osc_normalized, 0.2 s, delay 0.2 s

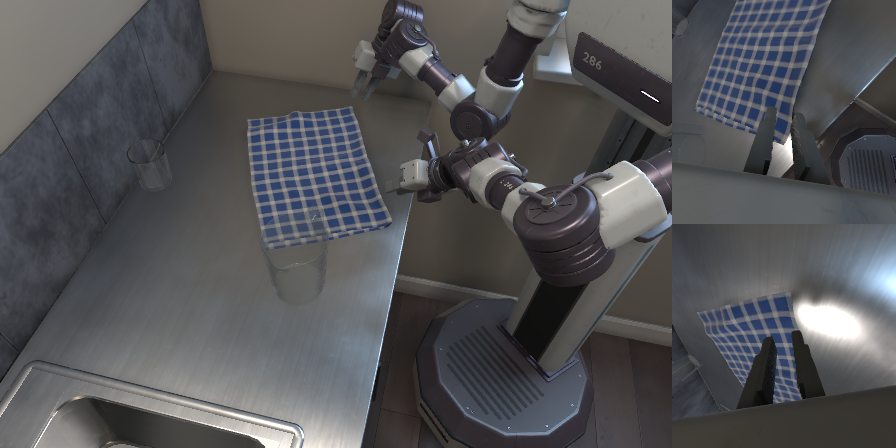R 229 -548 65, 37 -17 -91, -85 34 -41, 21. L 338 -247 68, 26 -65 -72, -85 20 -49, 20. Camera 837 350 869, -33 -55 -76, -85 52 0

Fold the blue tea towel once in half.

[0.000, 0.000, 0.000, 0.000, 0.000, 0.000, 0.59, 0.001, -0.005, -0.005, 0.000, 0.000, 0.000, 0.61]
